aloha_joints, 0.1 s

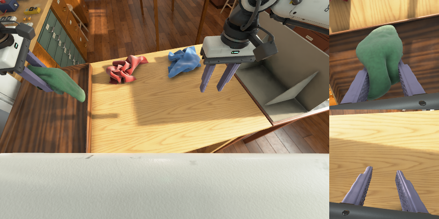R joints 95 42 -86 110 -84 95 -116, 420 -160 178, 0 0 -100, -8 100 0, 49. L joints 85 73 -78 101 -97 95 -48, 455 428 163, 9 8 -99, -97 -23 -11, 47. Torso joints 361. Base. Head 0 60. Camera 137 0 513, 50 0 -87, 0 -100 0
[1.491, 1.267, -1.367, 1.771, -1.687, 1.662, -0.841, 0.37, 1.652, 0.725, -1.503, 1.921, -1.470, 1.665, -2.019, 0.39, 0.361, 0.000, 0.000, 0.000, 0.001, 1.046]

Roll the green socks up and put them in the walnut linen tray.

[1.485, 1.266, -1.361, 1.669, -1.715, 1.637, -0.945, 0.37, 1.652, 0.725, -1.503, 1.920, -1.470, 1.665, -2.019, 0.39, 0.361, 0.000, 0.000, 0.000, 0.001, 1.046]
